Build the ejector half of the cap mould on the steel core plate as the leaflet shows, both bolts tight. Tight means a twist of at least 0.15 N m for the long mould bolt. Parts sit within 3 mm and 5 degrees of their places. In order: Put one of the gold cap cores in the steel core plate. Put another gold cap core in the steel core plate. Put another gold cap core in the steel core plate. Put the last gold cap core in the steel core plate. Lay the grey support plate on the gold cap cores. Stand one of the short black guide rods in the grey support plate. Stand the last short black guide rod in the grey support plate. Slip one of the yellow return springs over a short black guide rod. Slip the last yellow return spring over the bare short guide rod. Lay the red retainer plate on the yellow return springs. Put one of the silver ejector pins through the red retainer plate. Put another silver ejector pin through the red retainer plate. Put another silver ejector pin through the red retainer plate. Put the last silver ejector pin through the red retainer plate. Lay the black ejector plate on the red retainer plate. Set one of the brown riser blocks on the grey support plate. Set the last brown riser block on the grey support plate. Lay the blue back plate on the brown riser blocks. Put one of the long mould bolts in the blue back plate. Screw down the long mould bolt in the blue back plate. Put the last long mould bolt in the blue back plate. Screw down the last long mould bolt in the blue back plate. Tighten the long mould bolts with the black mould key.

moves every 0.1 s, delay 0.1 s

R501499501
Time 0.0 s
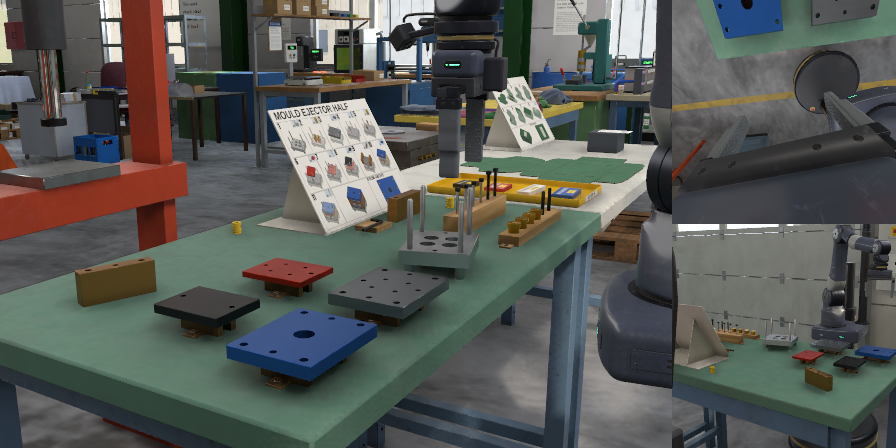C514 R533541457500600501540499592110e608462493

B500497499
B500490498
B500480496
B500470494
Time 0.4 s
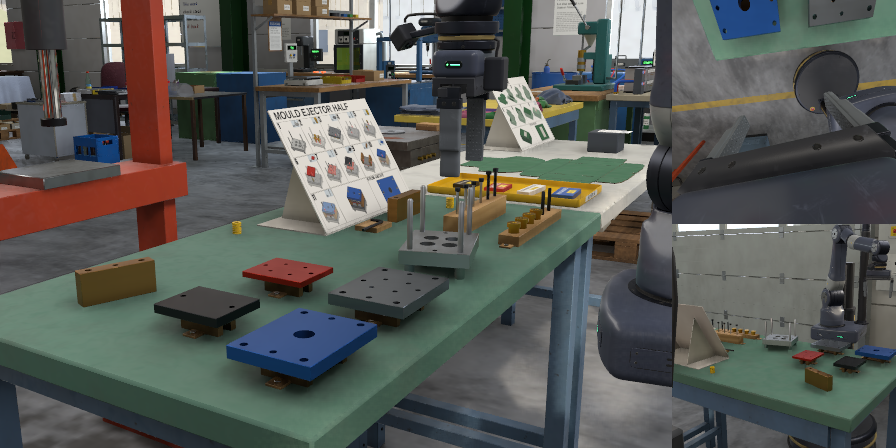C514 R533541460500600501540499592110e608462495

B500461492
B500454490
B500447489
B500440487
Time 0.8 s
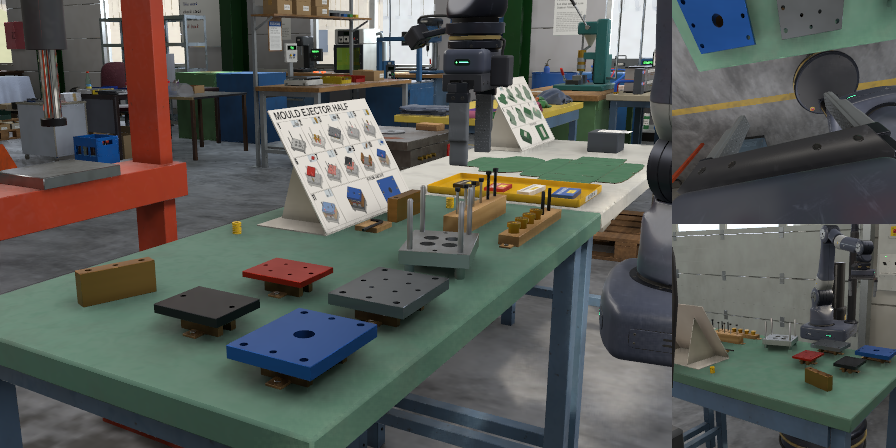C514 R540540479500600501543499590110e615462510

B500435486
B500433486
R500500500 B500432486
B500432485
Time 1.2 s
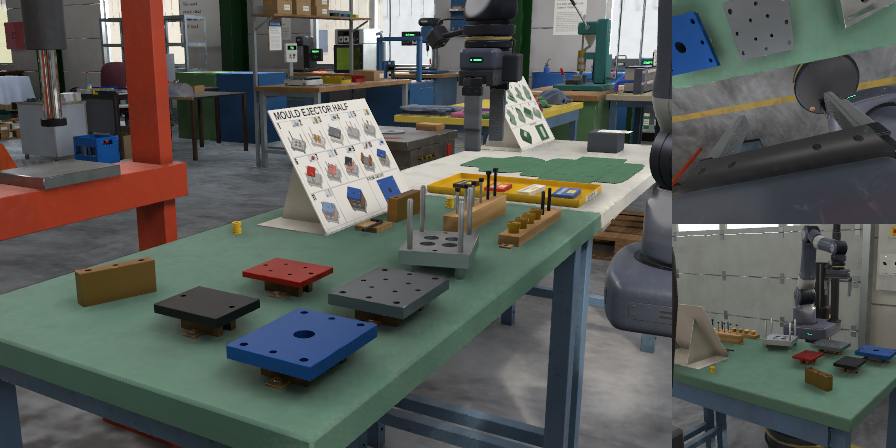C514 R551540509500600501546499589110e627462536

B500432485
B501438487
B501442488
B500446489
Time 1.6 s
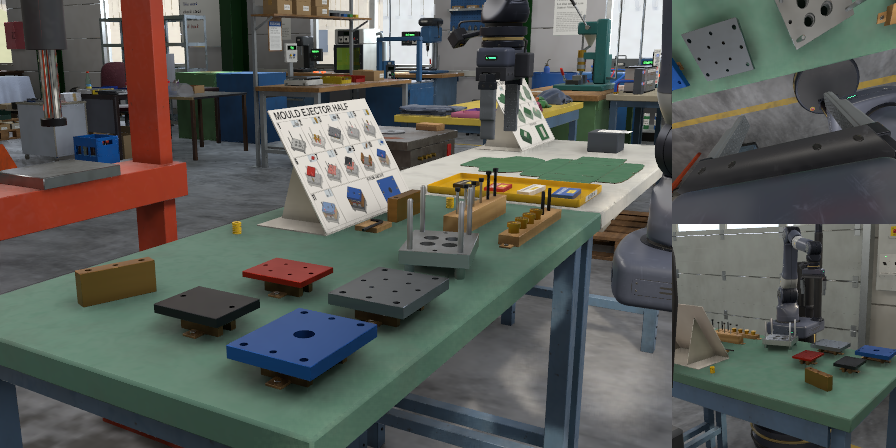C514 R563541539500600501550499587110e640462563

B500455490
B500463492
B500472494
B500481496
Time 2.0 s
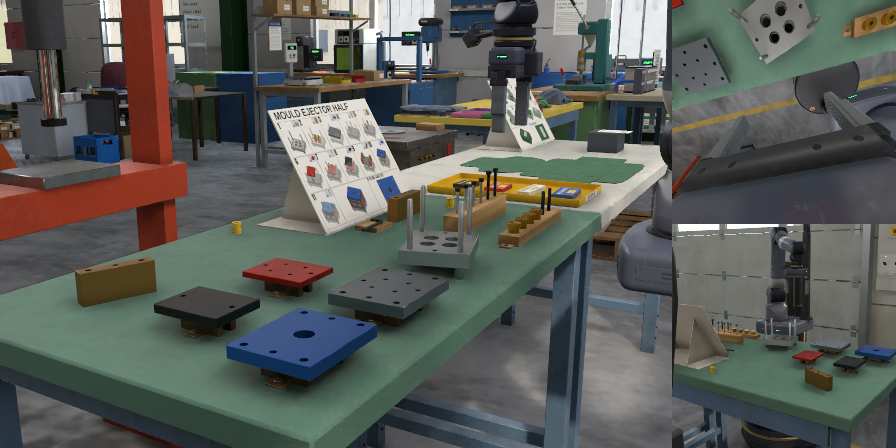C514 R571540558500600501552500585110e650462581

B500492498
hold
hold
hold
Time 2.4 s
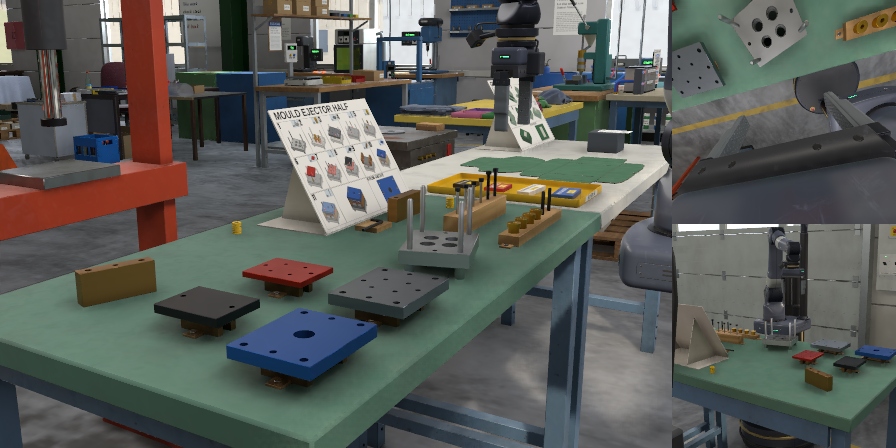C514 R573541561500600501553499585110e653462586

hold
R503498507
R505498514500500500460
R508507525500500500460
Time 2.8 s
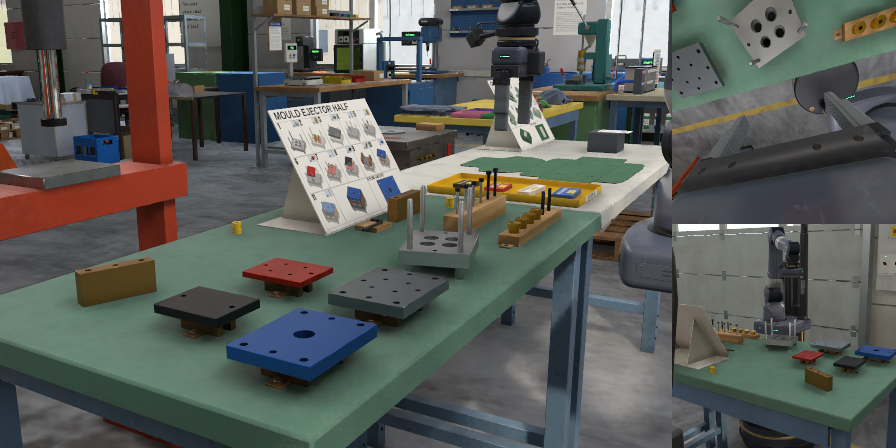C514 R574540563500600501553499585110e653462586

R510518534500500500460
R512526539500500500460
R512528538500500500460
R512530539500501500460
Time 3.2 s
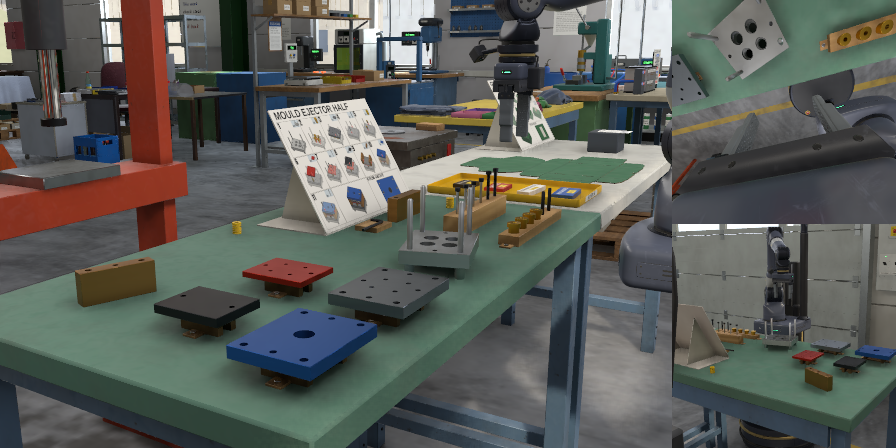C514 R578549577500600500553500585075e657461589

R511530537500501500466
R511531538
R511531537
R511532536
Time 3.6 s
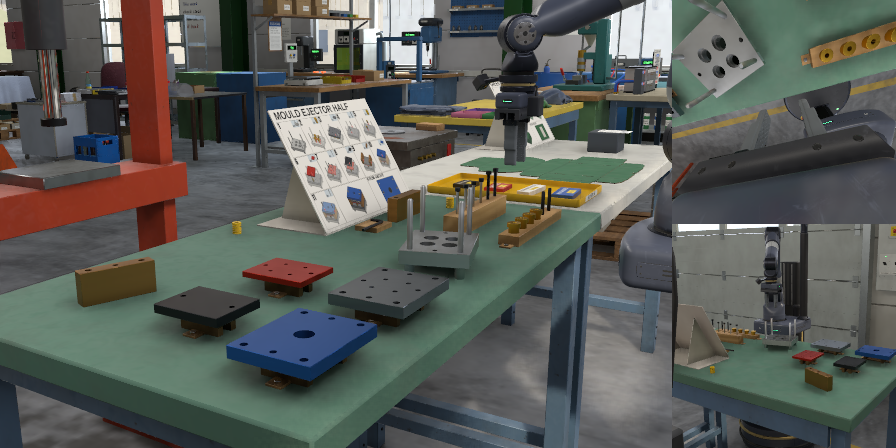C514 R583562593501600500553500585039e657461592

R511533535
R510533534
R510534534
R510536531
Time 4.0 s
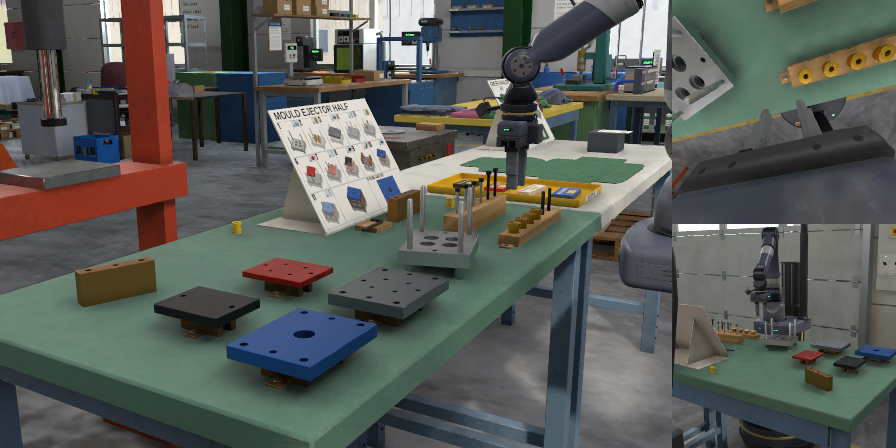C514 R588577608501600500553500585037e652462595

R508535526
R505529518
R503519508
R501509503
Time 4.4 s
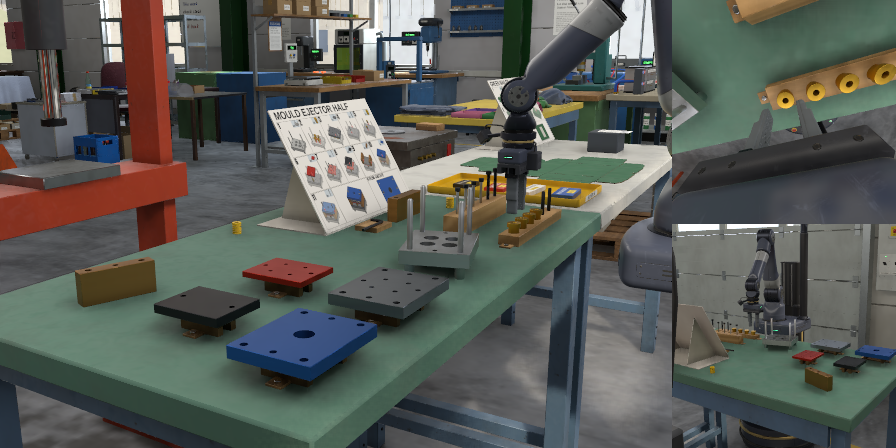C514 R591591618501600500553500585037e642465601

R501503501
hold
hold
hold
hold
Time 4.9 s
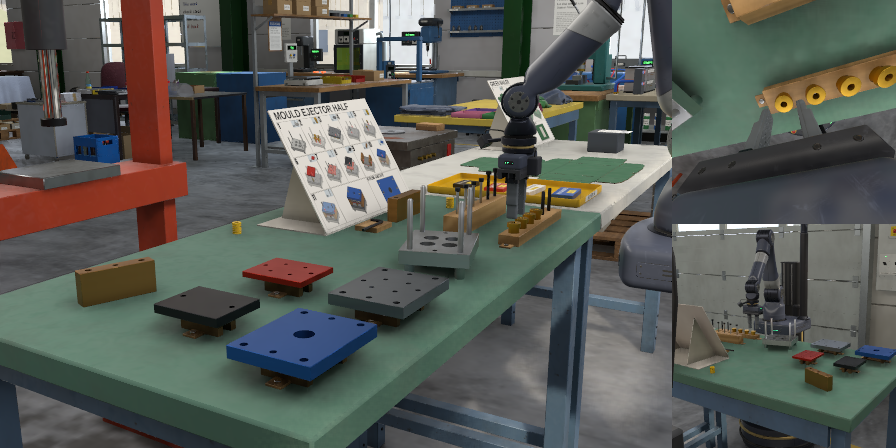C514 R591592618501600500553500585037e640466602

R501499500
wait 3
R500503502
R499507502
R499508502
R500507501
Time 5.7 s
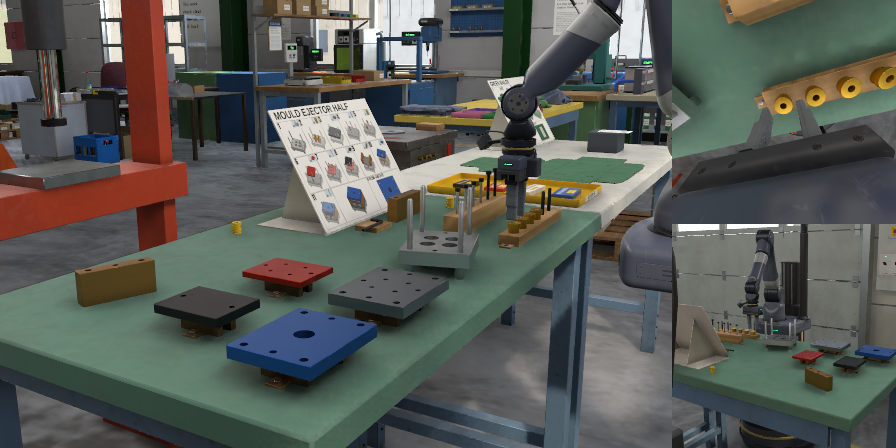C514 R591594618501600500553500585037e639467602

R500505500
R501503500
R501502500
hold
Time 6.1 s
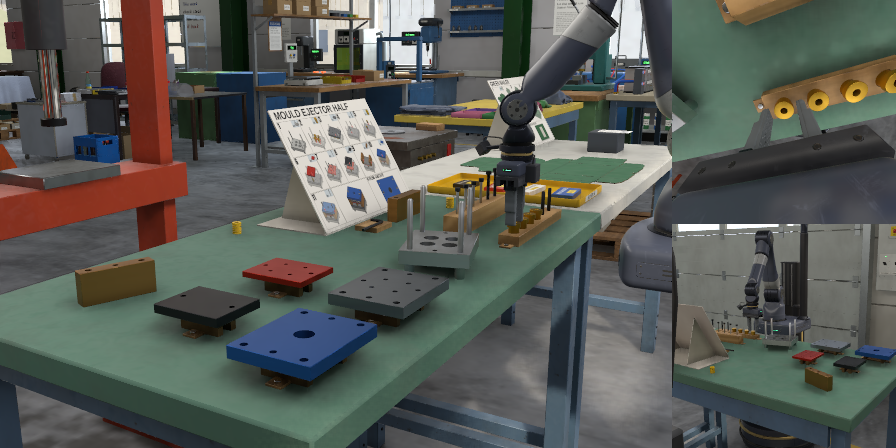C514 R590596618501600500553500585037e637468603

hold
R500500500500500500481
hold
hold
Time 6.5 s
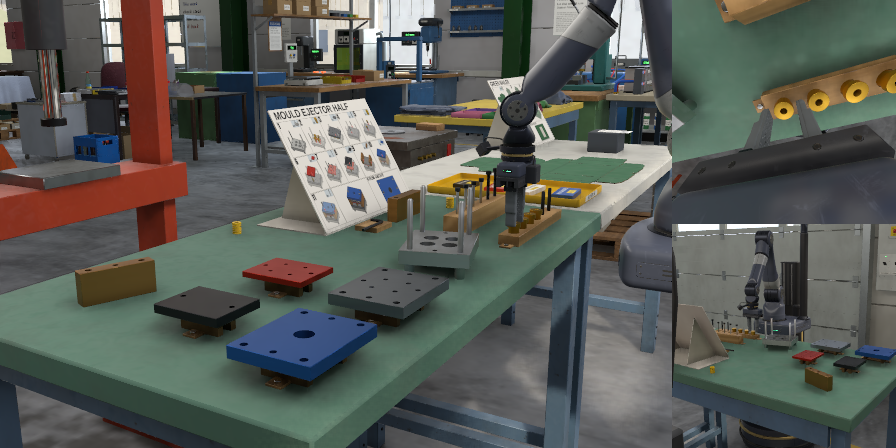C514 R590597618501600500553500585035e637468603

R501499501
hold
R501496500
R501492500
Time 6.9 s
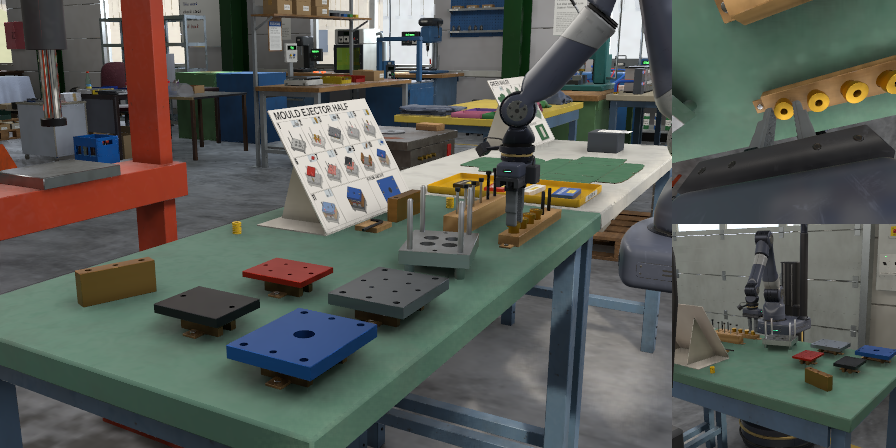C514 R590597619501600500553500585027e636468603

R501486500
R501481500
R500481500
R500487501
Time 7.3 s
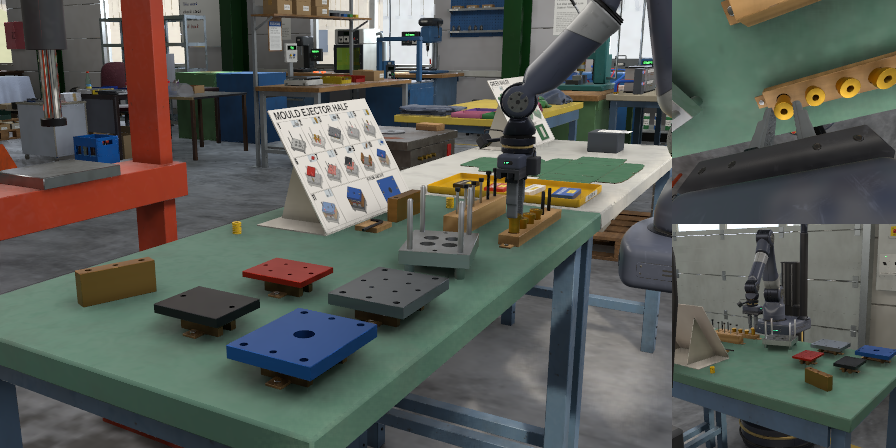C514 R591591618501600500553500585027e641466602

R500493501
hold
R501499500
hold
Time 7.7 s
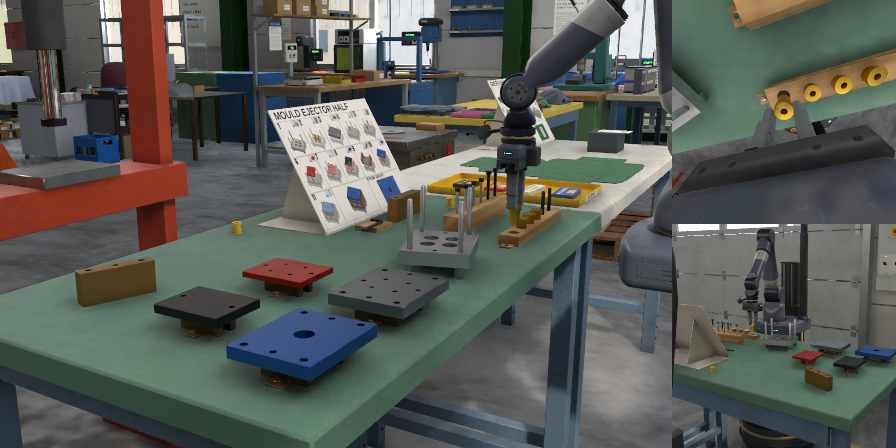C514 R590588619501600500553499585027e644465601

R501498500
R500491500
R499481499
R496468496500498501500
R492457492500496501500
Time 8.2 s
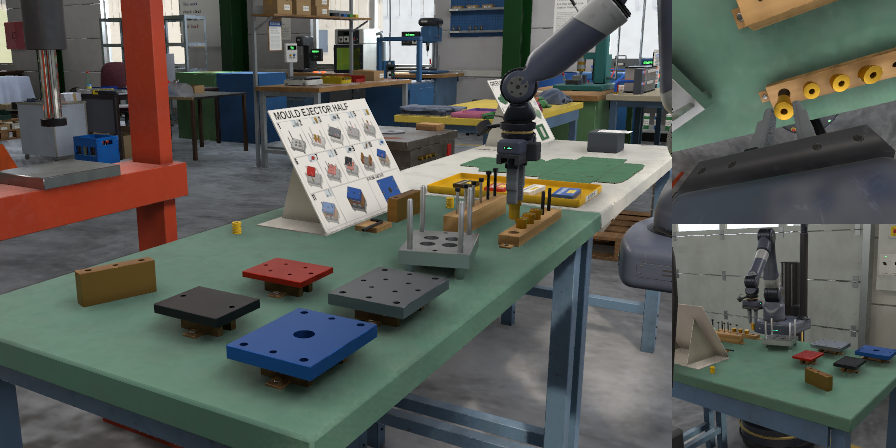C514 R590584618501600500553499585027e647464600

R485456485500494500500
R477459479500492499500
R470468474500490499500
R466477470499488500500
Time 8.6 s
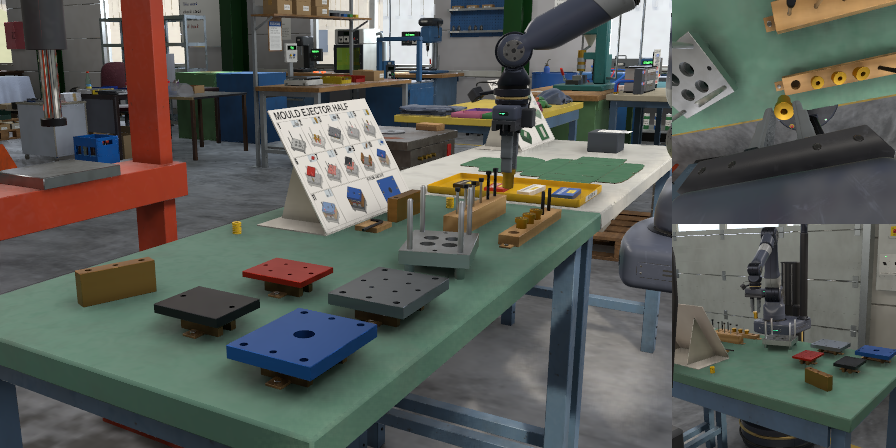C514 R583566612501600501546499589027e654462596

R464486468499487501500
R462491466500486501500
R463497466500487500500
R462501465499487500500
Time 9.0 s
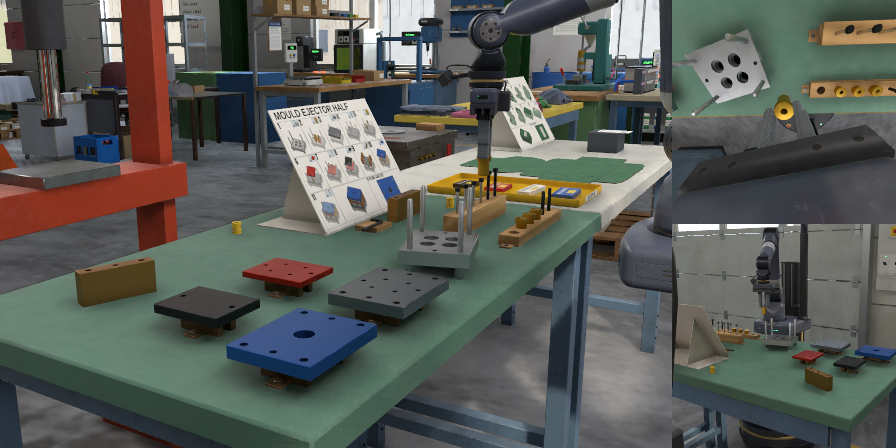C514 R568559599500600501528499596027e645464593

R463507467499487500500
R464512467500486501500
R466521470500488501500
R471529474499490501500
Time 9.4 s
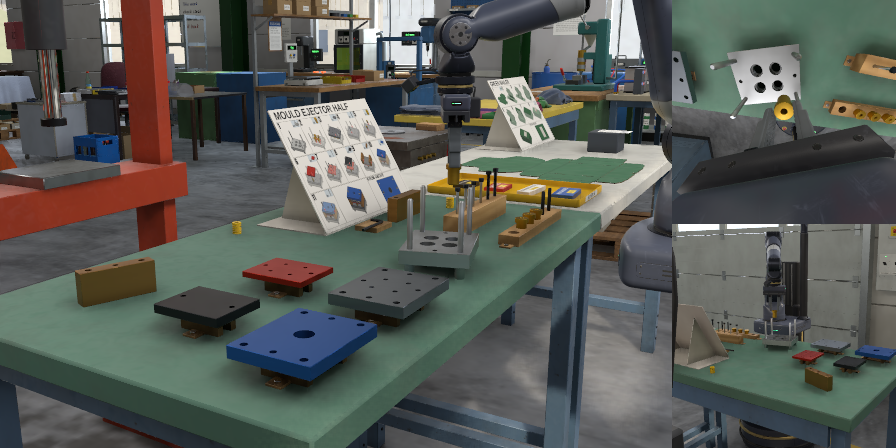C514 R551562584501600501508499600027e629470589

R478539481499492500500
R486542488500495500500
R493535494500497501500
R499523498
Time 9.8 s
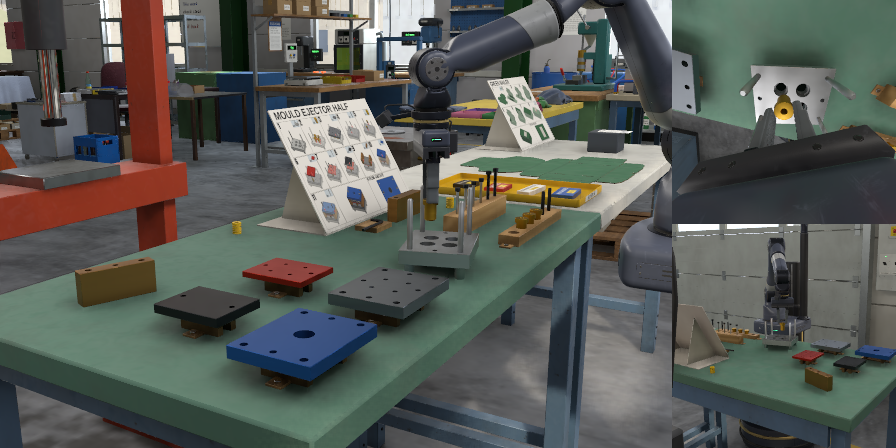C514 R540577575501600501496499600027e615480585

R501511500
R501503501
hold
hold
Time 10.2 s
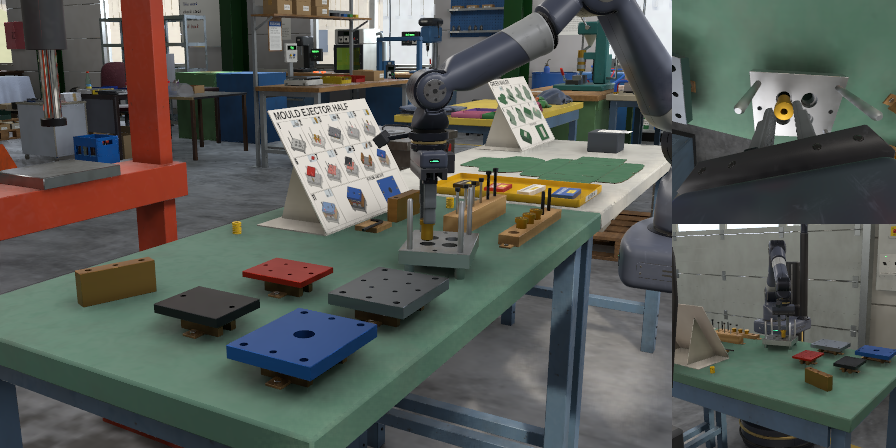C514 R540584574501600501495499600027e613482584

hold
hold
hold
R502498501
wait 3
R501501500
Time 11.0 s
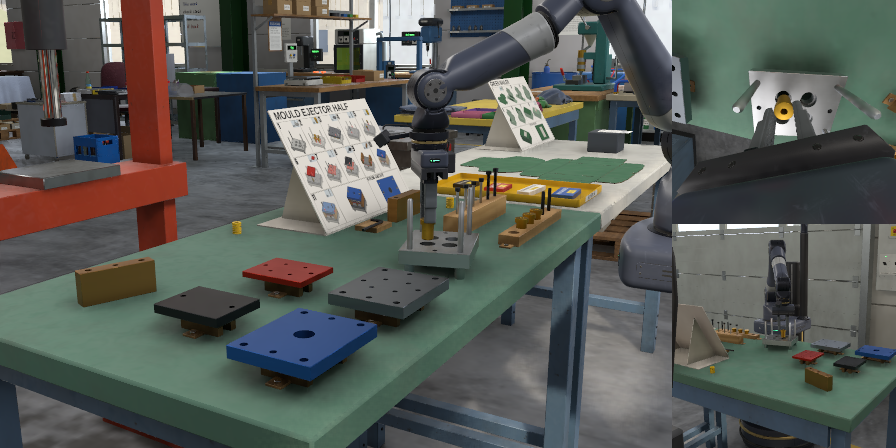C514 R540584575501600501495499600027e613482584

R501504499
R501507499
R501509500
R501511501
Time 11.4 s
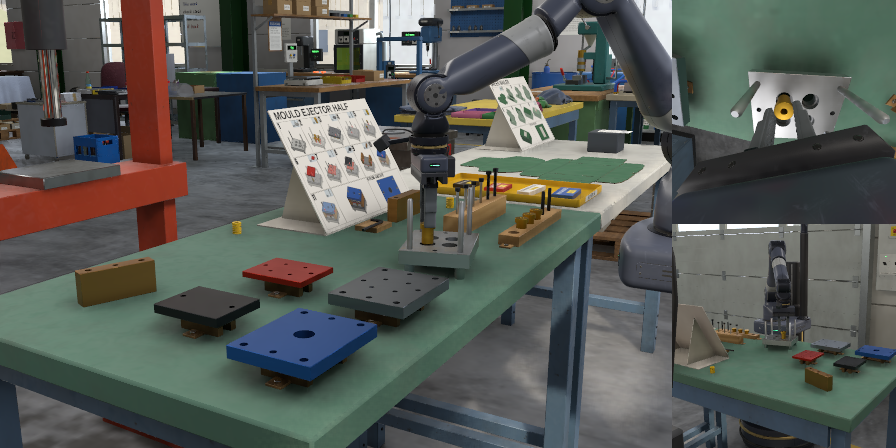C514 R540587574501600501495499600027e612482584

R501512501
R501511500
R501510500
R501508500
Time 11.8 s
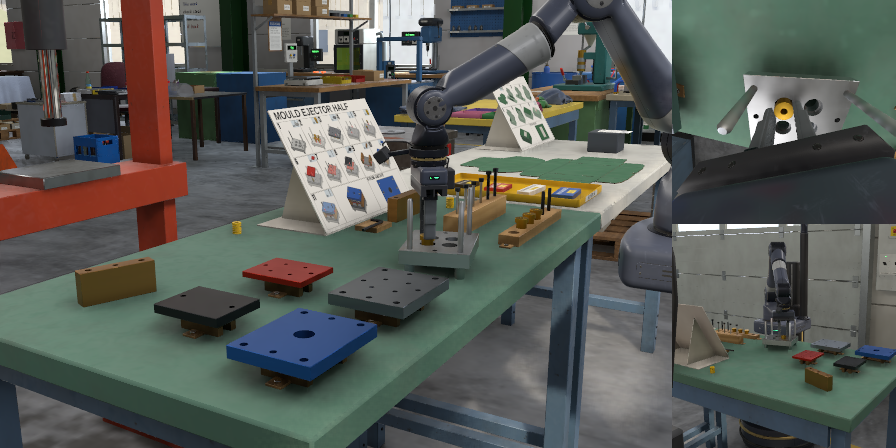C514 R540592574501600501495499600027e610484584

R501505501
R501502501
hold
hold
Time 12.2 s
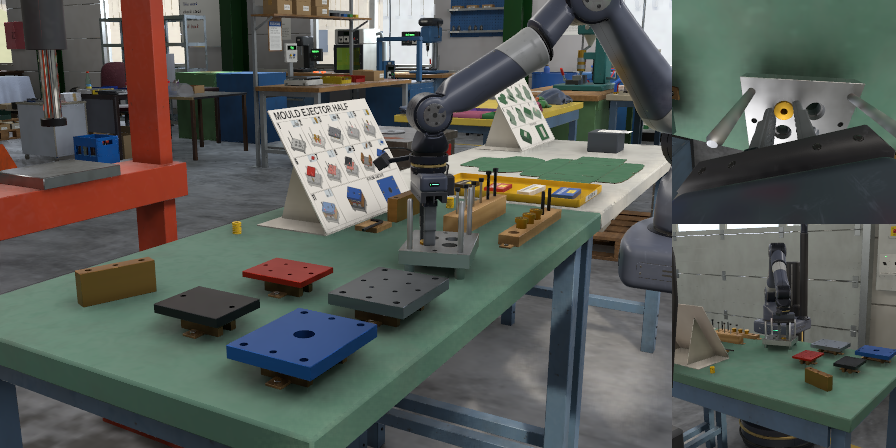C514 R540594574501600501495500600027e609486584

hold
R501499500500500500515
R501499500500500500508
hold
hold
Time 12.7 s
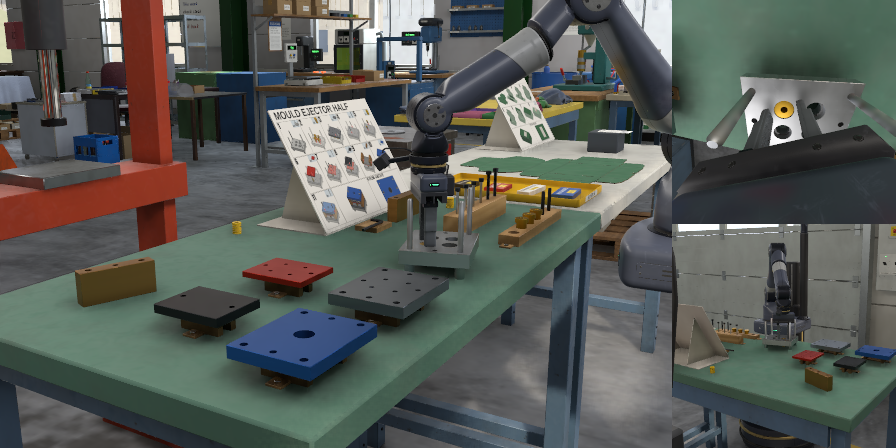C514 R540594574501600501495499600035e608486583

R501494501
R501487501
R503475502
R507463505500502500500
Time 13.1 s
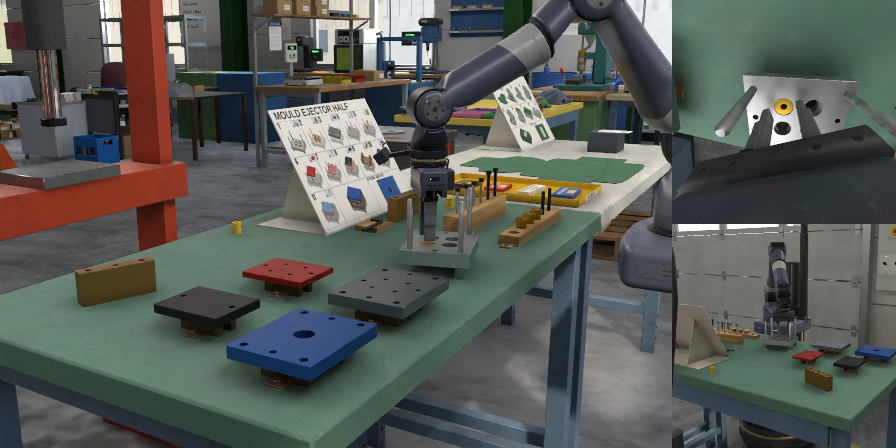C514 R540591574501600501495499600035e610485584

R512457511500504500505
R519459519500506500500
R526467525500508500500
R531476530500509500497
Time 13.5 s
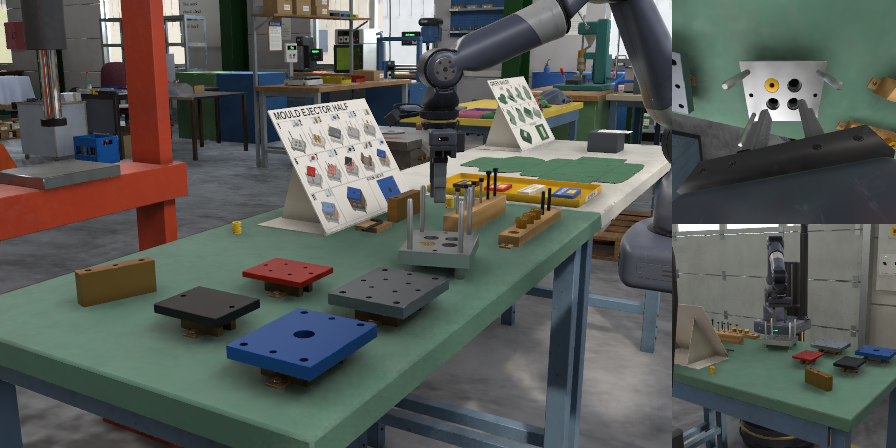C514 R546573580500600501502499600040e620476587

R534486533500510500500
R537492535500511500500
R537497535500511500500
R537501536500511499500
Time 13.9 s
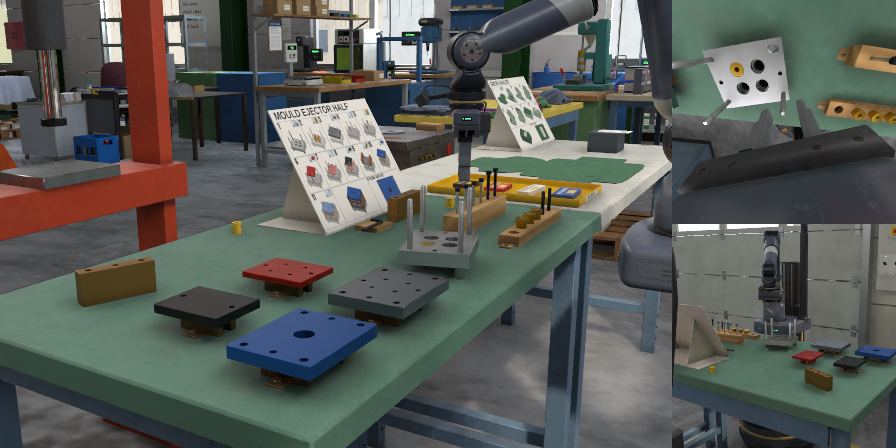C514 R561568594500600500518500598037e634468592

R536505536500511499500
R536508535500511500500
R536510535501511500500
R535512534501511500500
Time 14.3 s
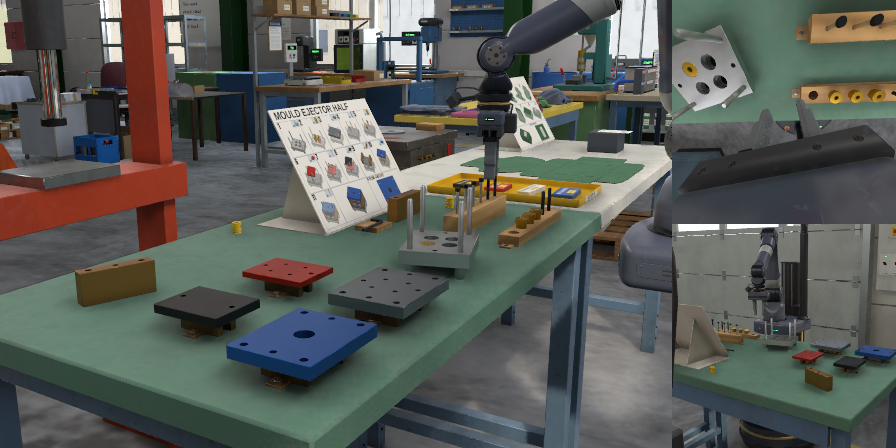C514 R577570609500600499534501594037e645464596

R534516534500511500500
R532520532500510500500
R528527528501508499500
R524534523501507499500
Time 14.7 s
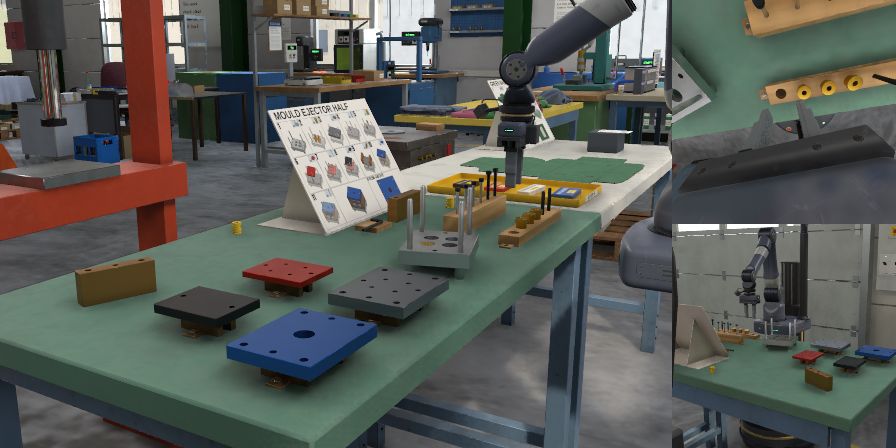C514 R591578623500600499548501588037e651463599

R517534516501505500500
R508526508
R503516502500501500500
hold
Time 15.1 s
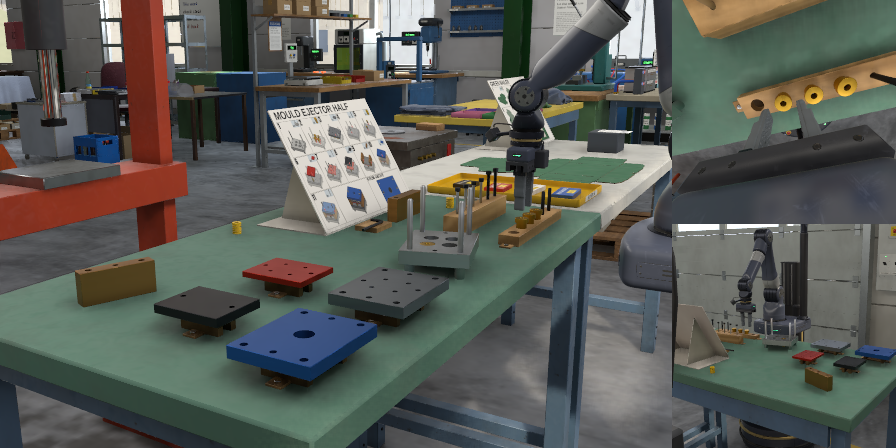C514 R597591629500600500553500585037e645465605

R501501500
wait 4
R500500500
hold
hold
hold
R500503500
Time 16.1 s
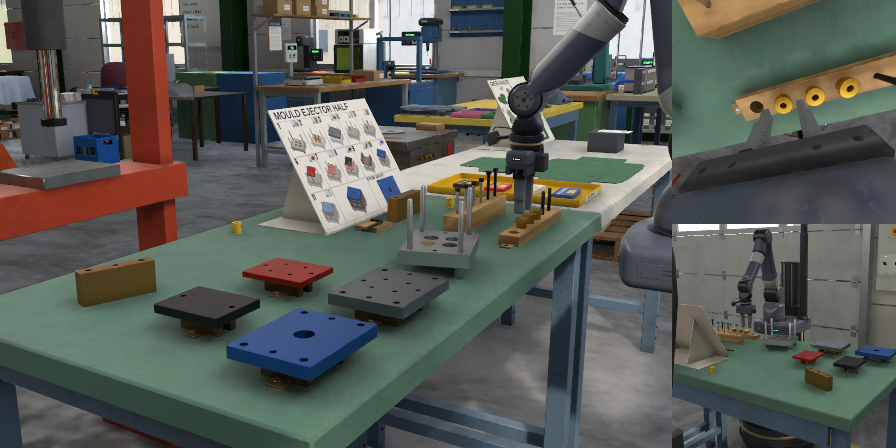C514 R597592629500600500553500584037e643466606

R499507500
R500508500
R501507500
R501505500
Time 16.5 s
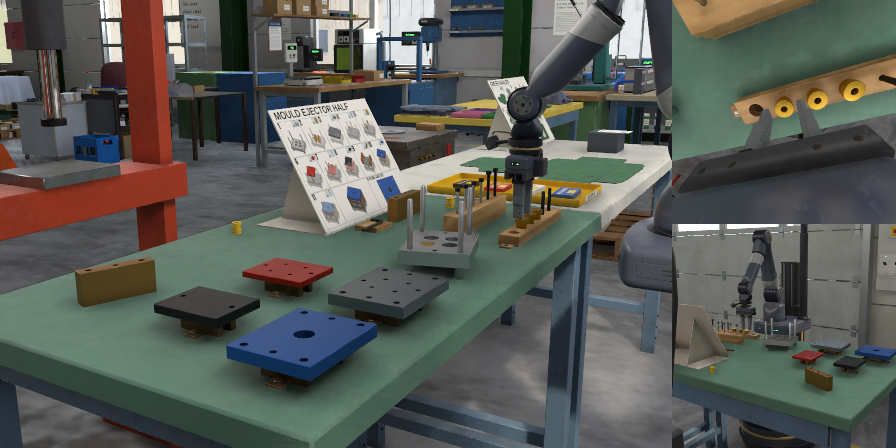C514 R597595629500600500553500585037e641467607

R500503500
R500501500
R501501500
R501501500500500500481
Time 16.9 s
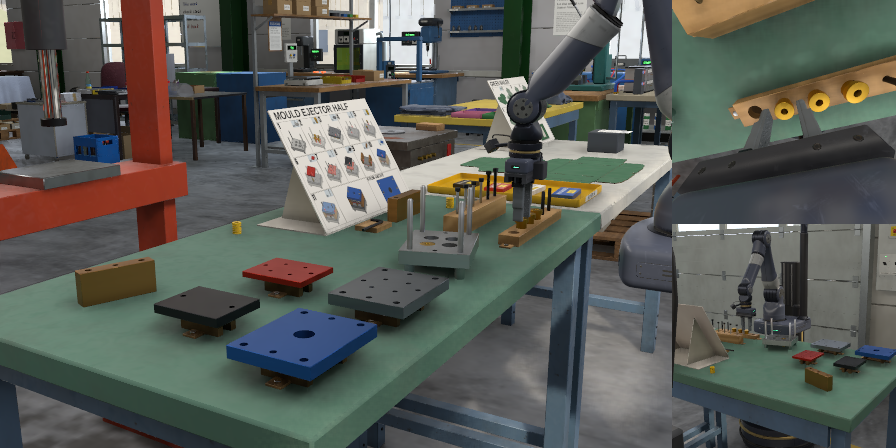C514 R597596629500600500553500584037e640467607

hold
hold
hold
R501499500
